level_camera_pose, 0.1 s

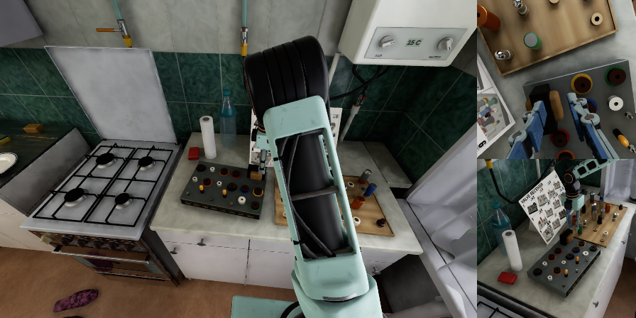R 98 560 546, 0 100 -1, -21 -1 -98, 35. Base. Camera 711, 0 69 72, 100 0 0
R524640387500600499479499402035 B500500500

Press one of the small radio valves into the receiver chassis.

R535642392500600500495500400035
